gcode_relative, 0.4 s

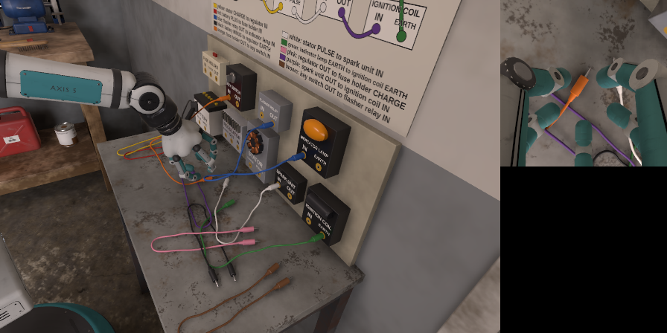R 616 -161 59, 45 -9 -89, -47 -87 -14, 48, tips 0 -32 146, 31 -10 146, 19 26 146, -19 26 146, -31 -10 146. Base. Camera 216 -711 553, 59 55 -59, 71 -70 5

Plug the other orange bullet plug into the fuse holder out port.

G91 G1 X1.7 Y0.1 Z-9.4 A0.2 B0.6 C-1.0 S29.3
M100 (thumb) 0.0 4.8 -0.9
M100 (index) -6.0 1.6 -0.8
M100 (middle) -3.5 -4.8 -0.8
M100 (ring) 3.2 -5.1 -0.8
M100 (little) 6.0 1.6 -0.8
